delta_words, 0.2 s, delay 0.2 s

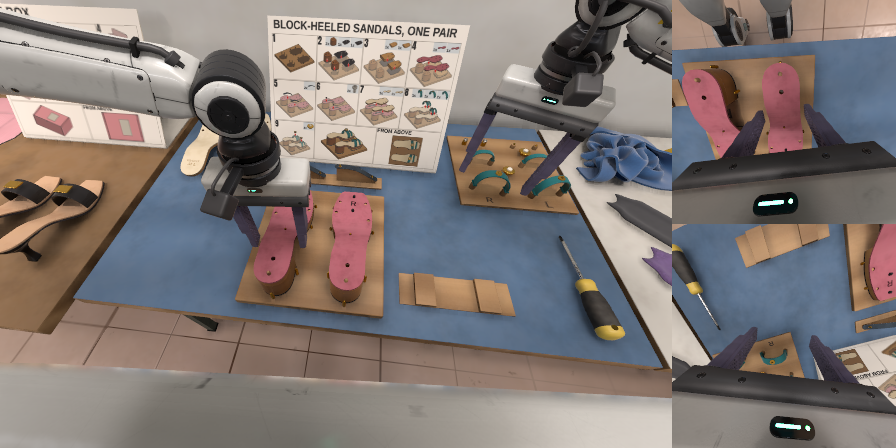R 290 335 345, 0 100 0, -84 0 54, 98. L -101 391 244, -1 100 0, -100 -1 2, 74. Head 3 55. Camera 463, 0 82 58, 100 0 0

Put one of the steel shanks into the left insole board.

L up 25 tipaway 0
